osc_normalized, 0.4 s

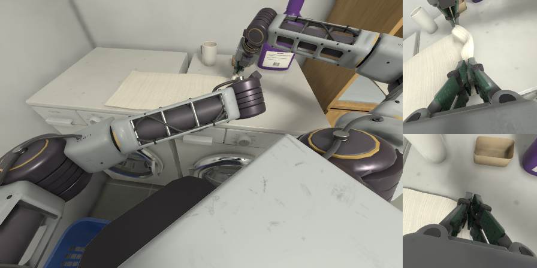R 518 -590 63, 47 -25 -85, -73 -65 -21, 4. L 362 -417 66, 53 -56 -63, -79 -60 -14, 7. Camera 84 -51 422, 50 -38 -78, -61 -79 0

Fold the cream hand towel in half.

[0.161, 0.142, 0.219, -0.167, 0.179, 0.067, 1.00, 0.083, 0.148, 0.225, -0.088, 0.132, 0.001, 0.86]
